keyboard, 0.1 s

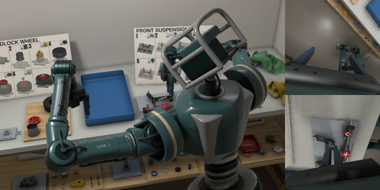R 96 1135 1624, 0 100 0, 46 0 -89, 9. L -283 905 1139, 0 100 0, 79 0 62, 110. Base. Camera 1213, -2 58 81, 100 3 0

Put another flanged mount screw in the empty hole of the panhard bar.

R> f1 s1 x9
